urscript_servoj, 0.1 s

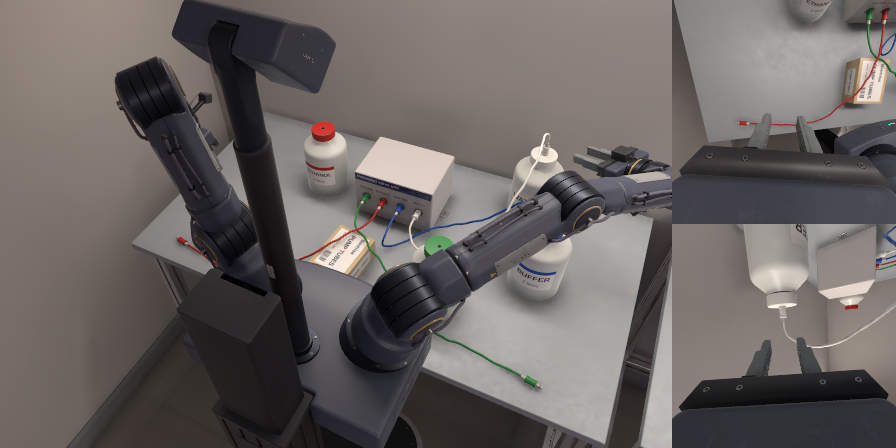R joints 31 62 -18 34 72 93 71, 659 -395 283, 47 84 -28, -87 49 0, 36. L joints 73 -11 22 119 6 55 -64, 264 415 283, 19 -13 -97, -15 -98 10, 36. Torso joints 591. Base. Camera -481 -414 1176, 57 37 -73, 47 -88 -7
servoj([0.5380, 1.0818, -0.3115, 0.5932, 1.2594, 1.6208, 1.2428]) # right
rq_move(172) # right
servoj([1.2679, -0.1928, 0.3789, 2.0756, 0.1006, 0.9577, -1.1099]) # left
rq_move(172) # left
set_torso([0.591])
set_base([0.000, 0.000, 0.0000])

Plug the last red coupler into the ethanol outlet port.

servoj([0.5432, 1.0625, -0.3083, 0.5761, 1.2557, 1.6401, 1.2728]) # right
servoj([1.3054, -0.1434, 0.3829, 2.0981, 0.0640, 0.8676, -0.9617]) # left
set_base([0.000, 0.000, 0.0006])
